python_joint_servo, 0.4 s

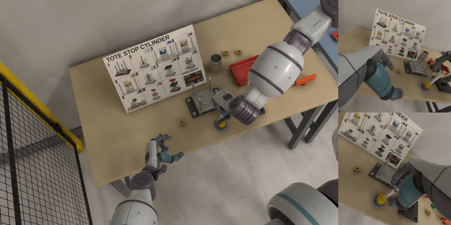R joints 127 18 -116 122 53 -85 125, 596 64 138, 2 -1 -100, 97 -23 2, 39, tips 21 28 153, 34 87 155, 9 87 155. L joints -10 98 3 120 -9 7 147, 580 317 142, 2 -76 -65, -100 -3 0, 42, tips 22 -14 153, 22 -101 155, 8 -54 93. Torso joints 451. Base. Camera 121 445 1350, 44 -14 -89, -52 -85 -12
right.servo_j([2.215, 0.306, -2.032, 2.133, 0.922, -1.487, 2.184])
right.gripper.move(0.039)
right.move_thumb(0.021, 0.028, 0.153)
right.move_index(0.034, 0.087, 0.155)
right.move_middle(0.009, 0.087, 0.155)
left.servo_j([-0.169, 1.708, 0.051, 2.088, -0.162, 0.125, 2.558])
left.gripper.move(0.042)
left.move_thumb(0.022, -0.014, 0.153)
left.move_index(0.022, -0.101, 0.155)
left.move_middle(0.008, -0.054, 0.093)
torso.move(0.451)
base.move(0.000, 0.000, 0.000)

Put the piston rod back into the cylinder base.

right.servo_j([2.195, 0.273, -2.074, 2.146, 0.837, -1.518, 2.250])
right.gripper.move(0.023)
right.move_thumb(0.022, 0.040, 0.151)
right.move_index(0.033, 0.079, 0.154)
right.move_middle(0.009, 0.079, 0.153)
left.servo_j([-0.177, 1.708, 0.058, 2.088, -0.162, 0.124, 2.557])
left.gripper.move(0.043)
left.move_thumb(0.021, -0.014, 0.153)
